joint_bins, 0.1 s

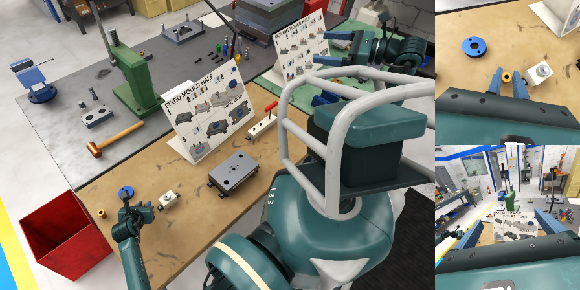R joints 15 64 65 135 -80 89 14, 302 -358 533, 93 34 -16, 36 -93 8, 110. L joints 13 40 -18 99 -118 54 -27, 527 234 48, 56 -49 -67, -66 -75 0, 22. Torso joints 465. Base. Camera -10 322 948, 48 -41 -77, -68 -73 -3

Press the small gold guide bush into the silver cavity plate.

128 128 128 128 128 128 128 255 128 128 128 128 128 128 128 25 128 128 128 128
